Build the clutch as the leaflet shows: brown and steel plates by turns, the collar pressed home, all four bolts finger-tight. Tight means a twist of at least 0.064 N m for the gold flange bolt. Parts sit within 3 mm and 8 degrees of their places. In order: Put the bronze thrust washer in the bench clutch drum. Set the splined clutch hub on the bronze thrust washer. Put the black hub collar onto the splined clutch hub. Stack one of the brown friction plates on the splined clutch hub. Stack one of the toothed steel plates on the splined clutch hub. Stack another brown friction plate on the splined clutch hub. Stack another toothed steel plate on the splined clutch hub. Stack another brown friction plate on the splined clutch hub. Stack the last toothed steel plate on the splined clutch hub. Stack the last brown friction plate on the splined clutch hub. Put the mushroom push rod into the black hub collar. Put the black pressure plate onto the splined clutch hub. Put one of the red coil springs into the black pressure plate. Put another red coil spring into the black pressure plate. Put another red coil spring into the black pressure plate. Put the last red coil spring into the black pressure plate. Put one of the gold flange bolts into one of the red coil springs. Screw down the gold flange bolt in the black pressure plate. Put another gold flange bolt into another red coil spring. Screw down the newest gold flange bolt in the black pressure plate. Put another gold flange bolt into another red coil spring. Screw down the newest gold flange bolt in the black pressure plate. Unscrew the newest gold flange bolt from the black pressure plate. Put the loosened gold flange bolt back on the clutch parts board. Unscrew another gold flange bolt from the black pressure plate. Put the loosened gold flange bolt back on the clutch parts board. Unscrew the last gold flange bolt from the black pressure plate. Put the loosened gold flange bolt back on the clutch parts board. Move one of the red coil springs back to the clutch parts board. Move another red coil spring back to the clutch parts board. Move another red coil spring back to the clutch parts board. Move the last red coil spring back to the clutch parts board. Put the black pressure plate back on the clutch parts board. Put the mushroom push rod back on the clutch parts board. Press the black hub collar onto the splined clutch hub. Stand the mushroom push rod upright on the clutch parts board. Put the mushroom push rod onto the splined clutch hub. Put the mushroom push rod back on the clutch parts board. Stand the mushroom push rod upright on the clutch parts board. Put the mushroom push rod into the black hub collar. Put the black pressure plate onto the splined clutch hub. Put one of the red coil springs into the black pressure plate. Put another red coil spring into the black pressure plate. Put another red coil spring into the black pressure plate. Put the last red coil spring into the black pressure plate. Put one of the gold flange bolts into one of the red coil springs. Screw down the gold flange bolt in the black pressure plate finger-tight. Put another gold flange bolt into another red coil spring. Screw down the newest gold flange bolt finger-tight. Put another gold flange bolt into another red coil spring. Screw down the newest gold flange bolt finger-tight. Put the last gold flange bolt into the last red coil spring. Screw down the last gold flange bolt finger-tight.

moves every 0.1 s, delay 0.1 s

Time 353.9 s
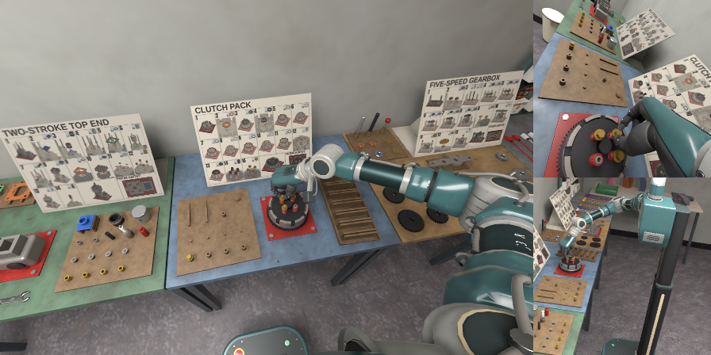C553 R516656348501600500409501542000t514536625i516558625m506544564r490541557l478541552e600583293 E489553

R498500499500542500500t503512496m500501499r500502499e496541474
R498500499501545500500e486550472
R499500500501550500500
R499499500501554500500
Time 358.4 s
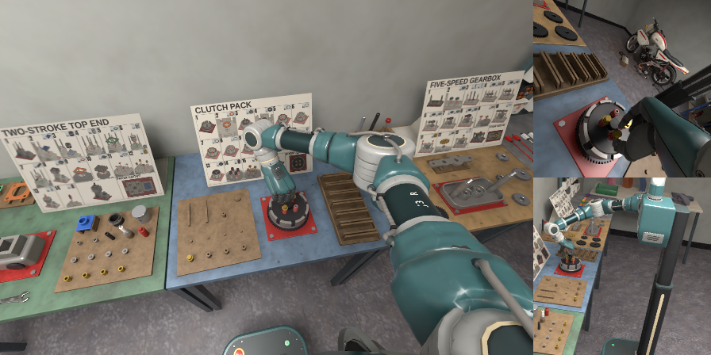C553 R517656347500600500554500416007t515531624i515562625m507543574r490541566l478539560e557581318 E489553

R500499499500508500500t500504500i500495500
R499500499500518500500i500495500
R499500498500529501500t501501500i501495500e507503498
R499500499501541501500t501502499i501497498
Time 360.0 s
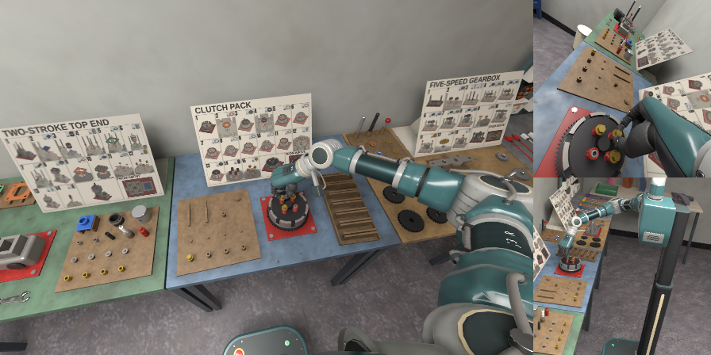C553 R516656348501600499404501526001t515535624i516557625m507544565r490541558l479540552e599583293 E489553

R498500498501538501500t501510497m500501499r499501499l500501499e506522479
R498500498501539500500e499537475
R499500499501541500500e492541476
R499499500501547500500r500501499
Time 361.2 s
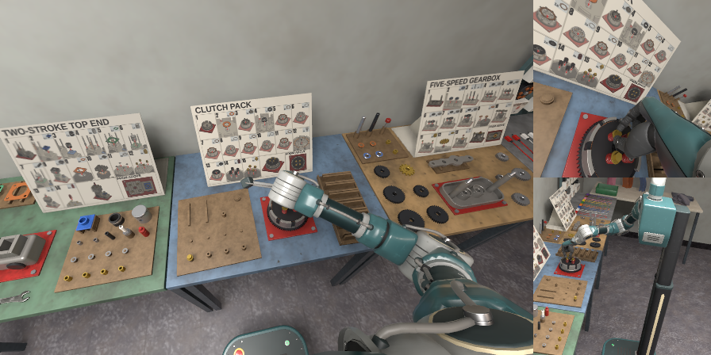C553 R516656348500600500521500598001t514534624i516557625m507545563r490543556l478542551e583614281 E489553

R499499499500497499500t500503499i500498499
R499499498500491499500t500499500i500501500
R499499499500474500500t500499500i500501500
R499499499499458500500t500498500i500502500e536469501
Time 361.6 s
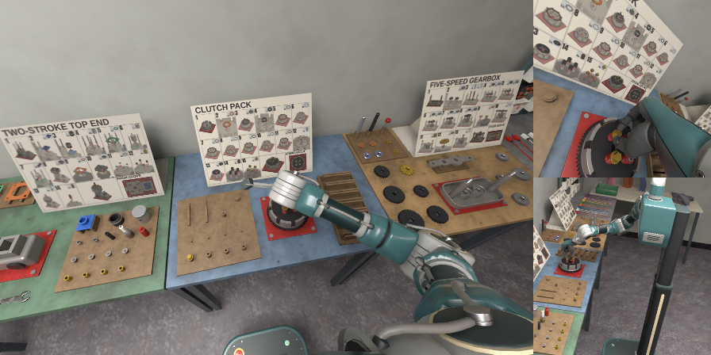C553 R516656348501600500515500599003t514533624i516558625m507545563r490543556l478542551e585613281 E489553

R500499498499450500500t500498500i500502500
R500499498500449500500t500496500i499503500
R499499498500453500500t500498500e520463512
R499499498499457500500
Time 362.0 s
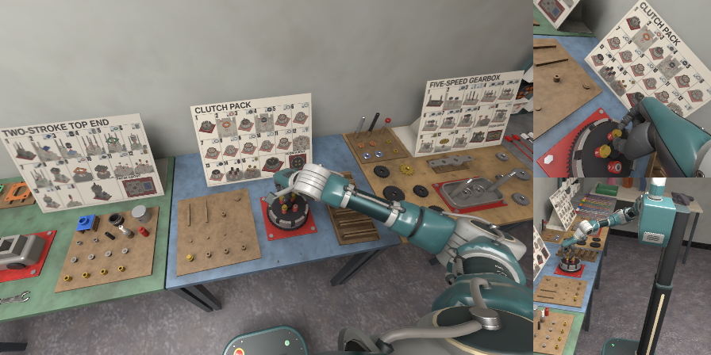C553 R516656348501600500442501581008t514530624i515561625m507545563r490543556l478542551e599596284 E489553

R499499499499460501500i500502500m500500502r500500503l500499501
R499500499499461501500m500499507r500499504l501498505
R500499499500462501500t501500500i500502500m500499505r500498507l500499504
R499499498500459501500r500499504l500499503
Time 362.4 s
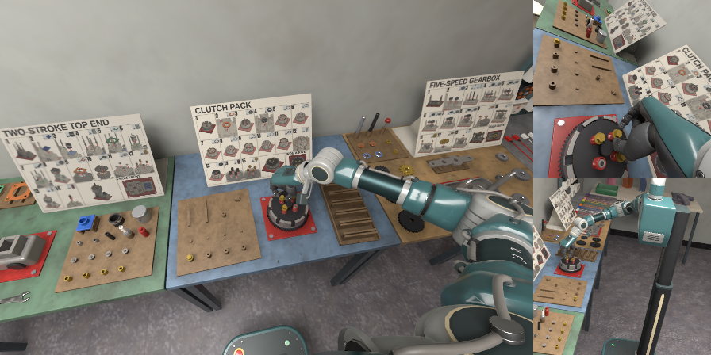C553 R516656348501600500406501535009t514529624i515563625m507544568r490542559l478540554e599589291 E489553

R499500498499455500500m499499504r500501503l500500502
R499500499499452500500r500500502
R499500499500450500500r500500502l501500502
R499500498500460500500m500500502
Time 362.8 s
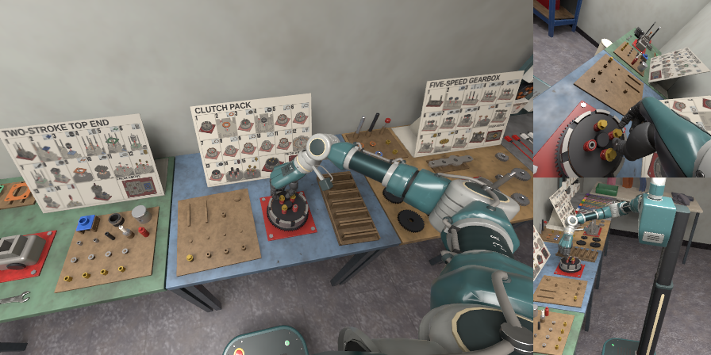C553 R516656347500600500405500470009t515530624i515564625m506542572r490541564l478540557e587591300 E489553

R499500498499480499500m500501502r500500502l500500502
Rr500499501
Rr500499501
hold
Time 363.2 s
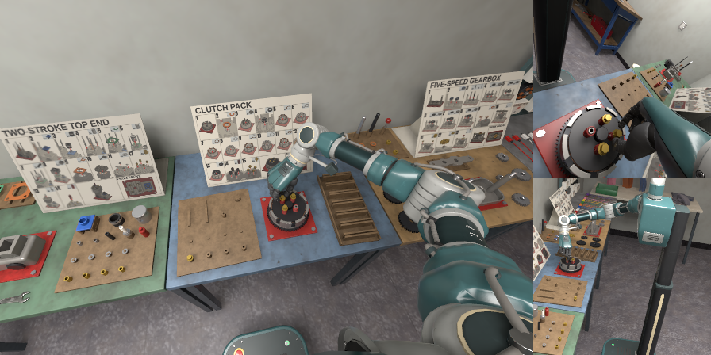C553 R516656347500600500416500445009t515530624i515564625m506543574r490541566l478540559e584591302 E489553

Rl501499501
hold
hold
R499500499
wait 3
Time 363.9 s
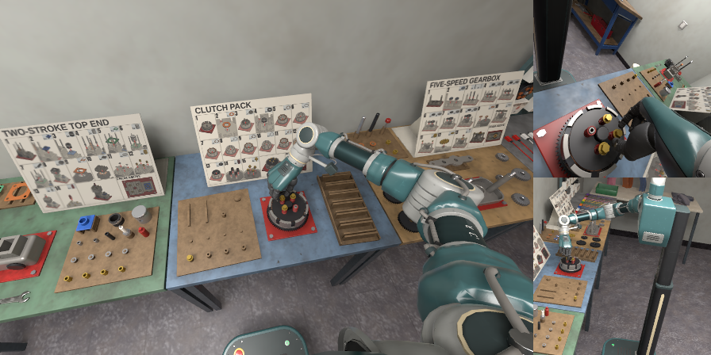C553 R516657347500600500416500445009t515530624i515564625m506543574r490540566l479539560e583591302 E489553

R499499499501501500500t500505500i500495500
R499499499501502500500
R500499498500504500500t500505500i501495500
R500499498500508500500t500505500i501495500
R499500499500518500500t500499500i501495500
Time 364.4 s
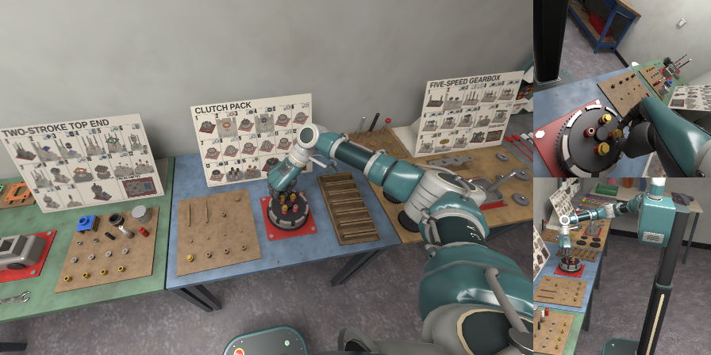C553 R516656347500600500414500449003t515534625i516559626m506543574r490540566l479539560e585591301 E489553

R499500499500527500500t500504498i500495498
R499500499501531500500t502514495i502488495m500500498r500500498l500501498
R500500499501531500500t503523492i503482492m500500497r500500497l501500497e522495485
R499499499500531501500t504523491i504480491m500500497r500500497l501500497
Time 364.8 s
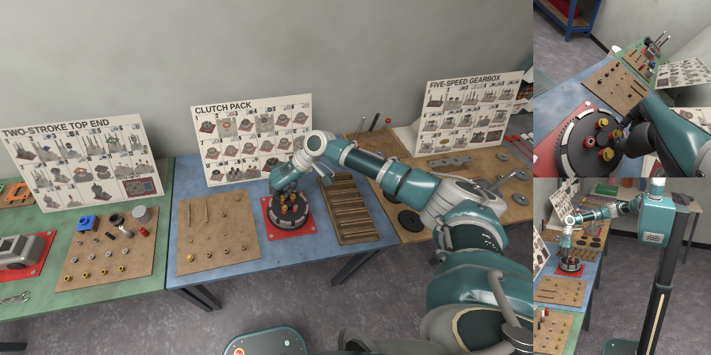C553 R516656348501600500401501486000t514535624i517557625m506543573r490540565l479539559e593591295 E489553

R499499499500531501500m500500497r500500497l501500497
R499499499501529501500i504480491m500500497r500500497
R499499499501526500500m500500497r500500497l500500498
R499499499500525500500m500500497r500500497l500500498
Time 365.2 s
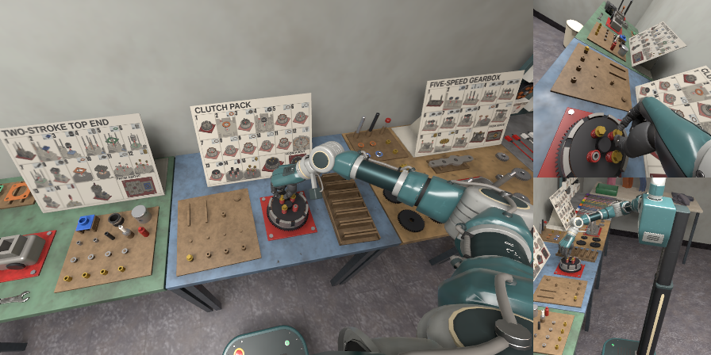C553 R516656348500600500405500530000t514536624i516557625m506544569r490540561l479539555e599589290 E489553

R498499499500525500500
R499499499500525500500m500500497r500501497l500501498
R499499499500525500500
R498499499501525500500t505522491m500500497l500501498
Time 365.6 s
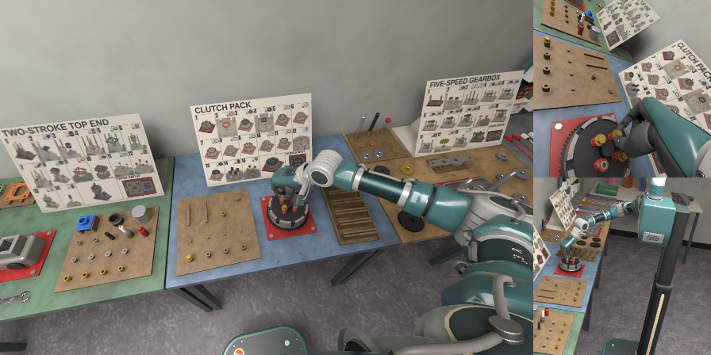C553 R516656348500600500422501562000t514536624i516557625m506544566r490540558l479540553e600591287 E489553

R498499499501525500500
R499499500501525500500m500501498r499501499l500501499
R499499500500526500500
R499498500500526500500t509522492r500502499
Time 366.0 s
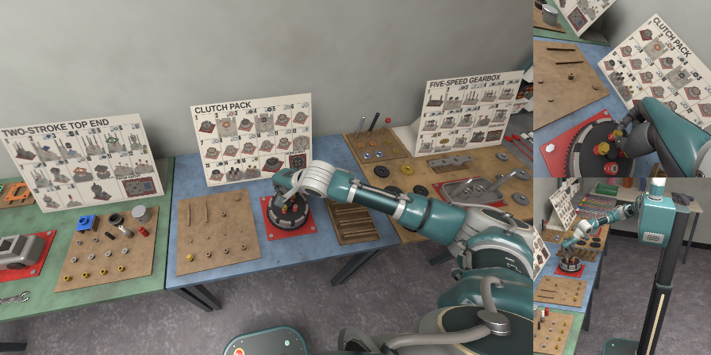C553 R516656348500600500445500584000t511536624i517556625m506544563r490541557l478541551e599596284 E489553

R499498500500524500500e489513499
R499499500501515500500t511523492i503481492l500501500
hold
R499498499
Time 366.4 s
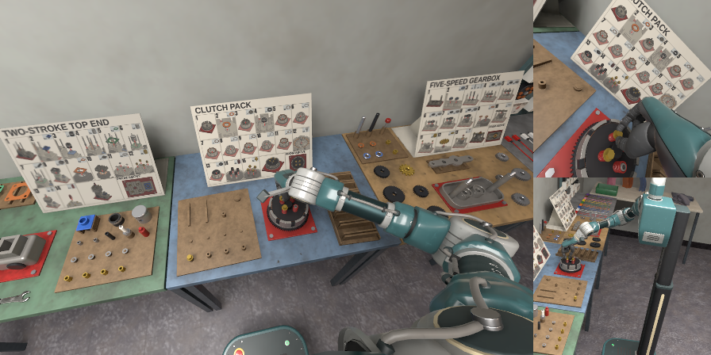C553 R516657348500600501475499597000t510535624i517555625m506545563r490543556l478542551e595602283 E489553

Rt513524491i503482492
R499499499500501500500
R498499499500507500500
R496499498500512500500i496481490
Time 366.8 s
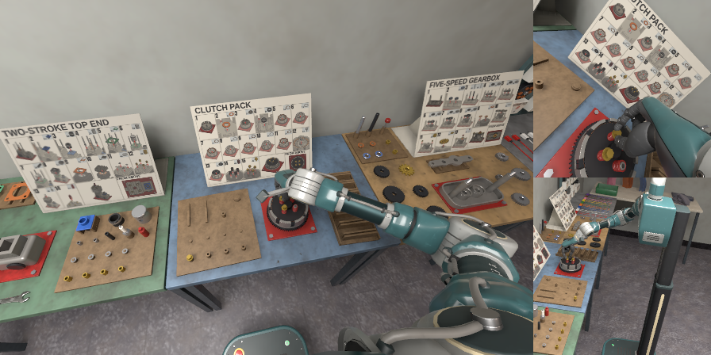C553 R516657348500600501477500597000t514536624i526554625m506545563r490543556l478542551e594603283 E489553

R496499498500509500500t510523490i494480489
R497499499t513523491i497480490
Rt517524490i501483492
hold
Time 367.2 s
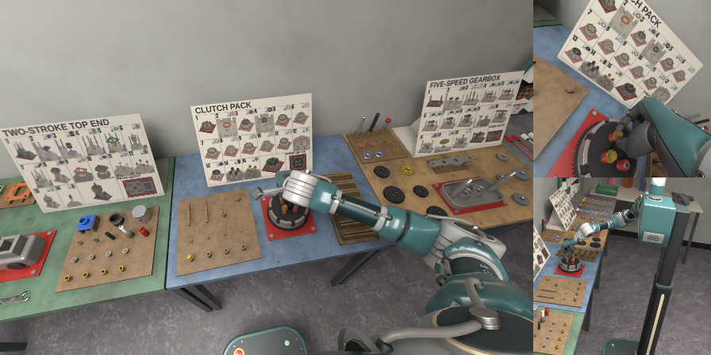C553 R516657348500600500487500599000t509535624i517555625m506545563r490543556l478542551e592605283 E489553

Ri503485494
hold
R500498499
R500498499i502483492
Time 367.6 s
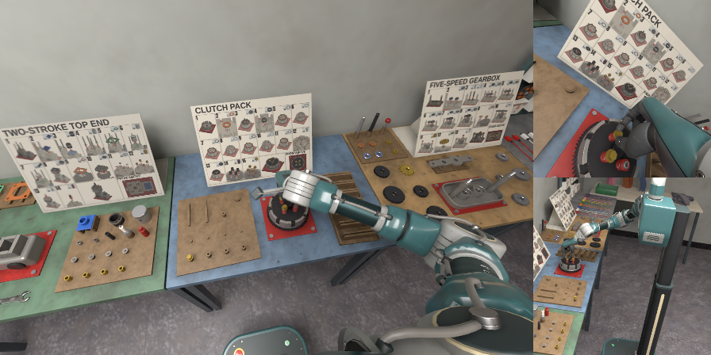C553 R516656348500600500486500599000t511536624i518556625m506545563r490543556l478542551e592605283 E489553

hold
hold
R499498499500507500500
R499498499500513500500
R499498499500510500500
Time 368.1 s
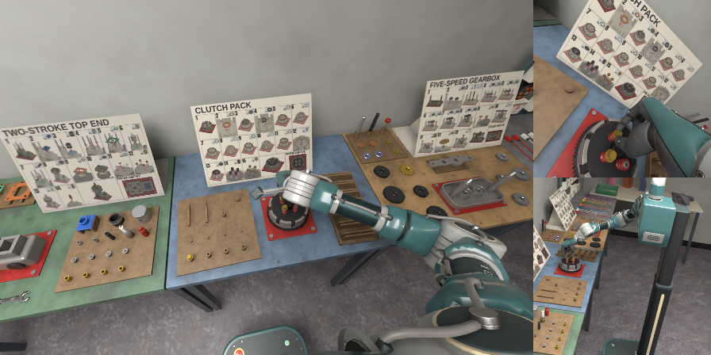C553 R516656348500600500493500600000t514536624i518556625m506545563r490543556l478542551e590607283 E489553

Rt497517493i502482492
Rt493510496i502485494
Rt491492503i498507502m500499511r500497510l501497509
Rt492497503
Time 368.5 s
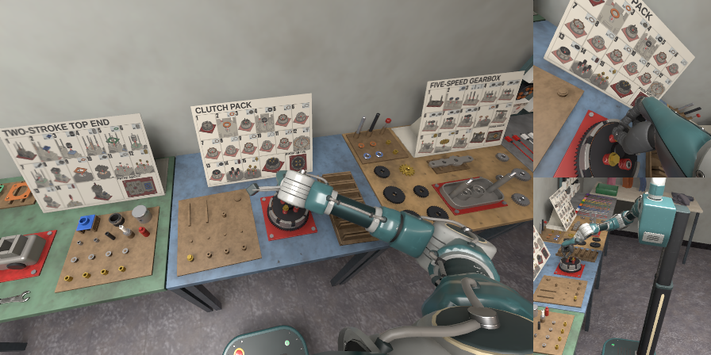C553 R516656348500600500499500600000t523545621i518553624m506545563r490543556l478542551e590607283 E489553

R500499498
R501497499m500500503
R502492499t496502499i501494498m500500501
R500500499500500500500t496511495i502484495m500500497r500501498l500500498
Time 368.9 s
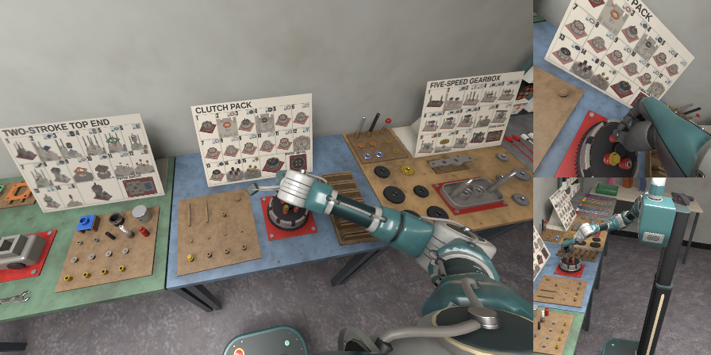C553 R516655348500600500499500600000t520543624i516559625m506544574r490540566l479539560e590607284 E489553

Rt498519491i504478491r500500497
Rm500500497r500500497l501500497
R500502499t497513495i502487495m500500497r500500497l501501497
Rt496507497i501493497m500500497r500500497
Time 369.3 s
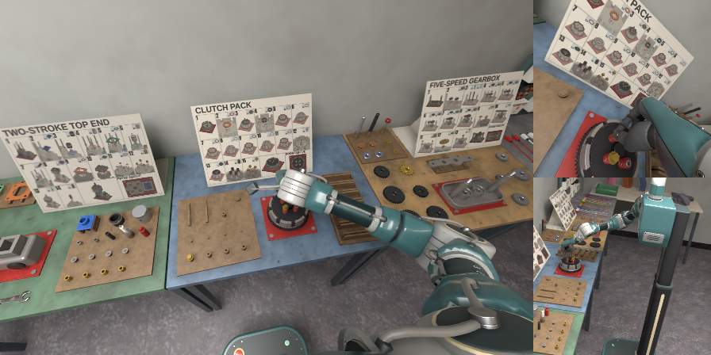C553 R515655348499600500499500600000t520545623i517553624m506544571r490540563l479539557e590607284 E489553

R501500498t496505498i501495498
R503495498t495499499i500499499m500500501r500500501l500500501
R505492498500500499500t495490501i499506501m500499503
R504493498t495486501i499510501m500499504r500500502l500500503
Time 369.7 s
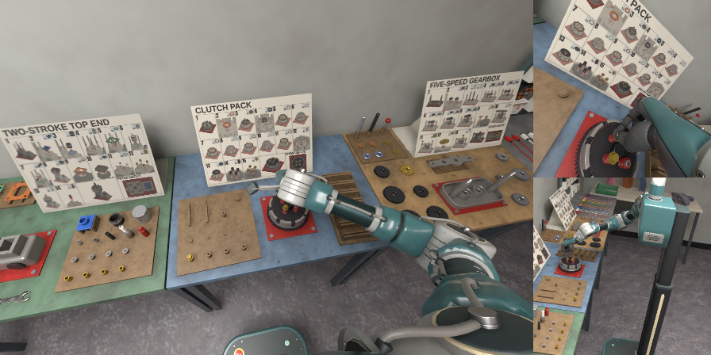C553 R516654348500600500499500600000t520543623i516554624m506544569r491540561l479540556e590607283 E489553

R500497498m500499503r500500502l500500502
Rm500500502r500500502
Rm500501502r500500502l500499501
Rr500500502
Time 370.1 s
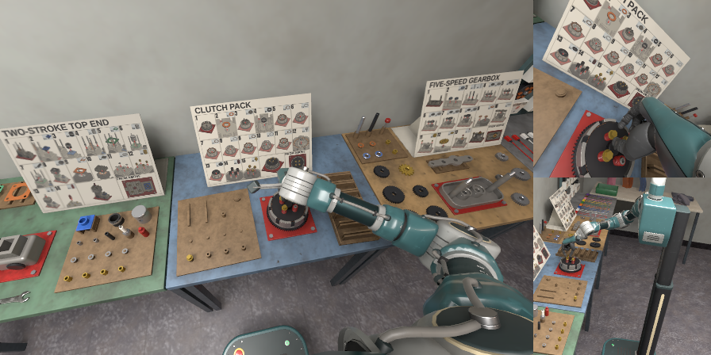C553 R517653348500600500499500600009t515530624i516564625m507543573r491540564l479540558e591606284 E489553

Rl500499501
Rl500500501
R498500499
hold
hold
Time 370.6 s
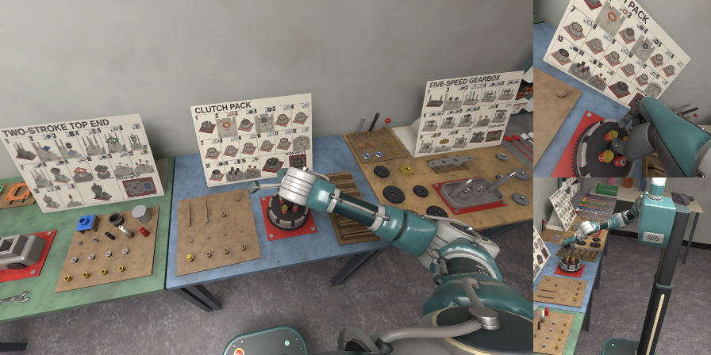C553 R516653348500600500499500600010t515529624i515564625m507544574r491540566l479539560e590606284 E489553

hold
R500500499500511500500
R500502499500522500500
R498506498500525500500
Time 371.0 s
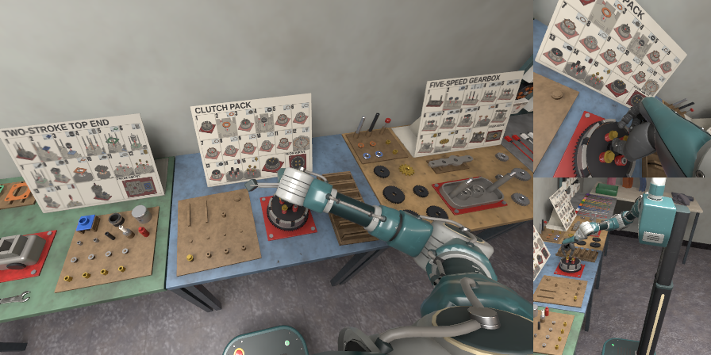C553 R516653348500600500514500599010t515529624i515564625m507544574r491540566l479539560e586609284 E489553

R499509498500522500500e481513501
R500507499500513500500
hold
hold
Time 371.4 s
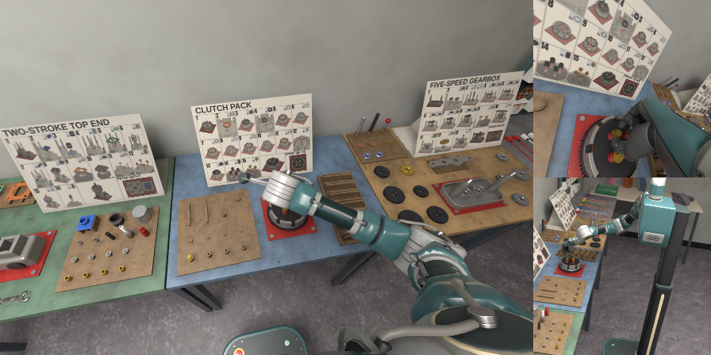C553 R517656348500600500534500594010t515529624i515564625m507544574r491540566l479539560e581613284 E489553

hold
Rt500503500i500498500
Rt500505500i500496500
Ri500495500
R499500498t500505500i500495500
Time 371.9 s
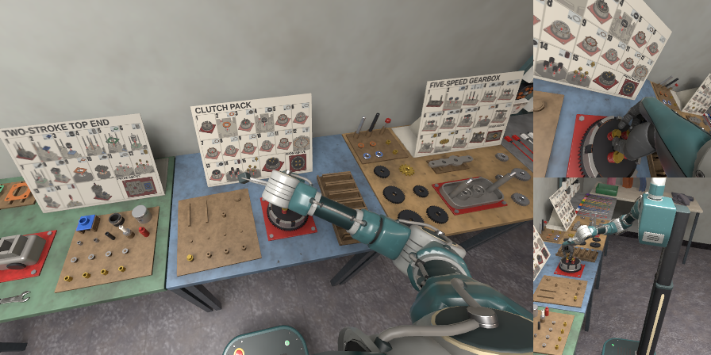C553 R517656348500600500534500594005t515533624i516562625m507544574r491540566l479539560e581613284 E489553

Rt500504500i500495500
Rt500499500i501495500
Rt500506498i501493498m500500499l500500499
Rt501514495i502486494m500500497r500500497l500500497
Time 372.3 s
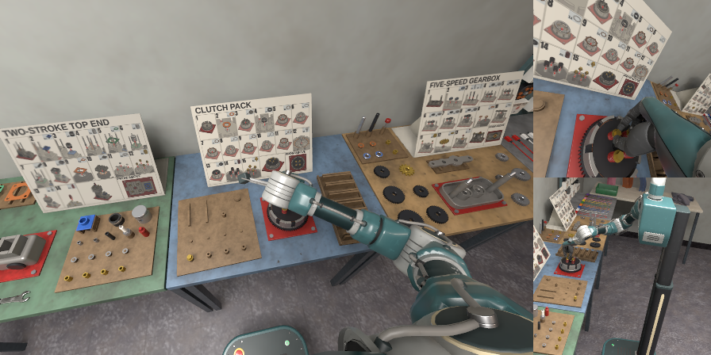C553 R517656347500600500534500594001t515534624i516557626m507544574r491540566l479539559e581613284 E489553

Rt502521492i503481491l501500497
Rm500500497r500500497
R499499499m500500497r500500497l501501498
Rm500500497l501500498
Rm500500497r499500497l500500498
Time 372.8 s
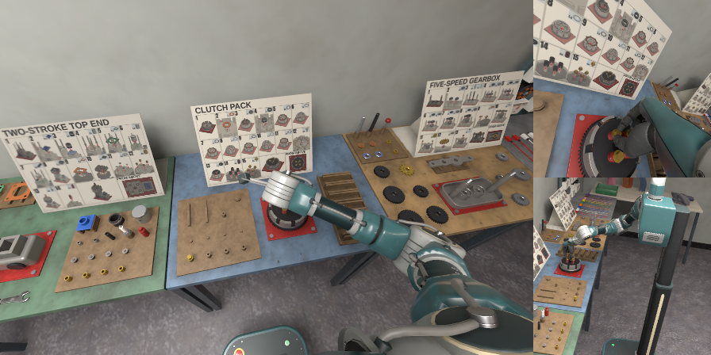C553 R517656347500600500534500594000t515536624i516557625m507544570r491540561l479540556e581613284 E489553

Rm500500497r499500497l500500498
hold
R499499499500499500500m500500497r500501498l500501498
R499499499500491500500
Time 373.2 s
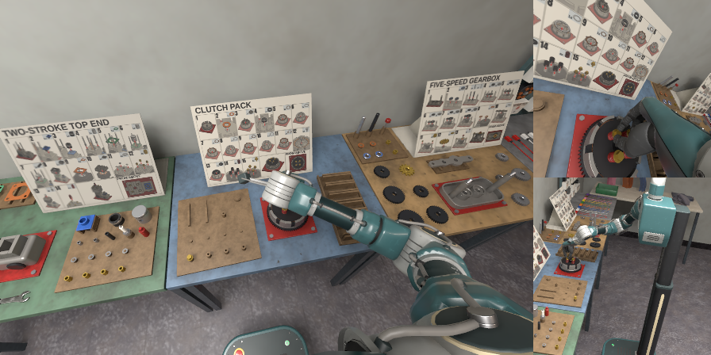C553 R517656347500600500534500594000t515536624i516557625m507544567r490540559l479540553e581613284 E489553

R499499499500482500500m500500497r500501498l500501498
R499499499500478500500
R499499499500477500500
R498499499500477500500m500501499r500502499l500501499
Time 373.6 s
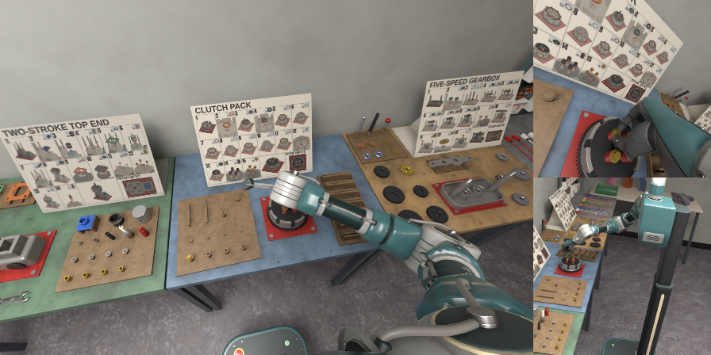C553 R516656348500600499513501599000t517536624i516557625m507544564r490541557l478541551e587610283 E489553

R498499499500478500500
R498499499500478500500
R498499499500477501500t497519493e517481501
R498499499500477501500
